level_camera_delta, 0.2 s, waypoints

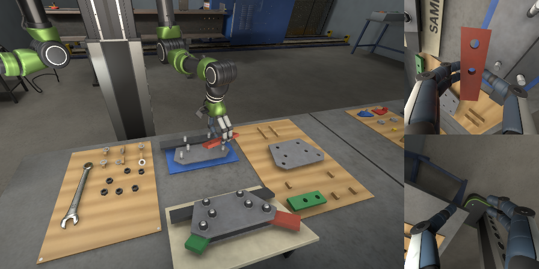R -722 430 448, 0 100 0, -78 0 62, 55, tips 0 -37 146, 12 35 146, -12 35 146. L 85 450 531, 24 89 -38, -48 45 75, 33, tips 0 25 145, 12 -25 146, -12 -24 146. Base. Camera 537, 2 63 77, 100 -4 0

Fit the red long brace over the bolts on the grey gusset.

R500500500500500500501t500500500i500500501m500500500 L502499501508524492485t500458477i500539480m500539480 B500500500
